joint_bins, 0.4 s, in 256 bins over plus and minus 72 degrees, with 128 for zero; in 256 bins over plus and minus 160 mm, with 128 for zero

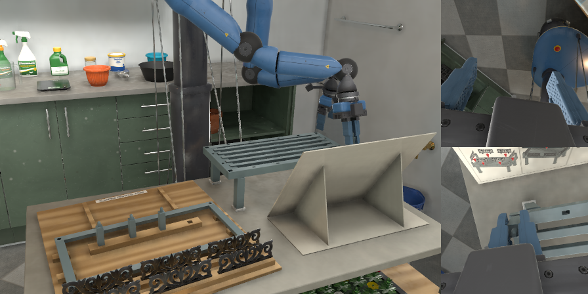R joints -47 47 40 -18 -76 60, 570 210 1021, 34 -6 -94, -18 -98 0, 15. L joints 35 -11 115 -14 -108 -17, 267 408 968, -21 15 -97, 34 -92 -21, 94. Torso joints 845. Base. Camera 1412 -827 1492, -78 50 -37, 53 85 2

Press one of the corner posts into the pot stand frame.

128 128 128 128 128 129 98 128 128 128 128 128 128 255 128 128 128 128
